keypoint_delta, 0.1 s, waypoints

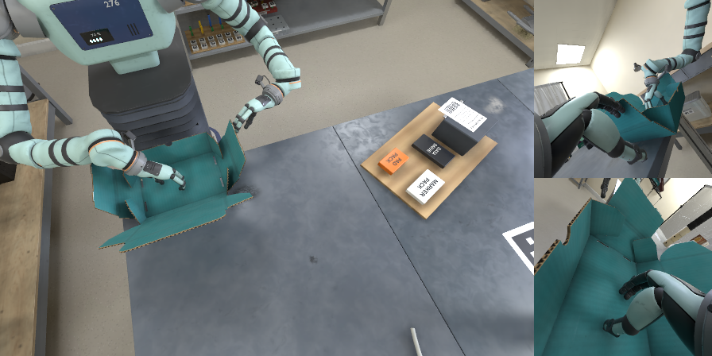R -291 709 367, 1 100 -1, 99 -1 -17, 47, tips 13 9 104, 18 69 105, 3 69 105. L -86 637 516, -55 69 -47, 32 70 64, 66, tips 13 0 104, 18 -78 105, 4 -79 105. Base. Camera 1483, -1 88 47, 100 2 0

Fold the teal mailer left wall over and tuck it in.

R500509499502500500493501502t501503500i499498500m500505502 L484490493499497496502502502t500499500i500499500m499499499 B500500500
